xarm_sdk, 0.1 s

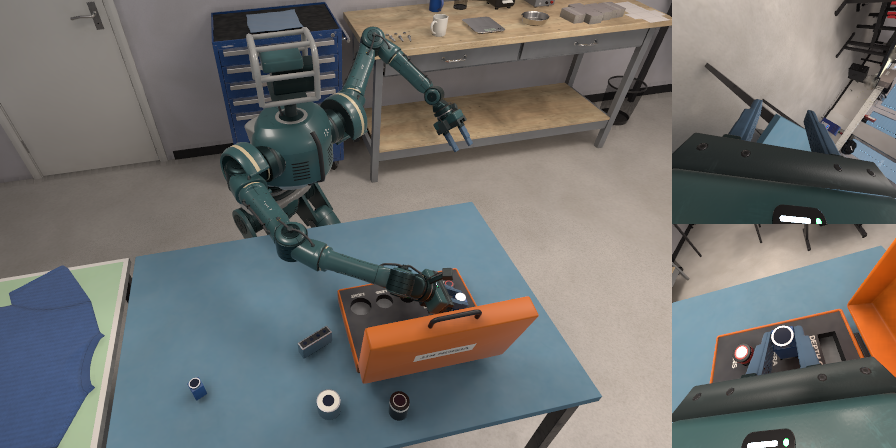R 731 -58 888, 45 69 -57, 83 -56 0, 29. L 357 523 918, 70 0 -71, 71 -1 70, 60. Base. Camera 1025 -789 1857, -52 51 -69, 71 70 -3
right.set_servo_cartesian([731.1, -58.1, 888.2, -179.5, -55.3, 55.9])
right.set_gripper_position(226)
left.set_servo_cartesian([356.6, 523.4, 917.9, 135.2, -0.1, 89.6])
left.set_gripper_position(461)
base.move(0.0, 0.0, 0.0)

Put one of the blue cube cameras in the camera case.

right.set_servo_cartesian([730.6, -57.7, 884.5, -179.5, -55.3, 55.9])
right.set_gripper_position(165)
left.set_servo_cartesian([356.5, 523.4, 918.0, 135.1, -0.1, 89.6])
base.move(0.3, 0.1, 0.0)
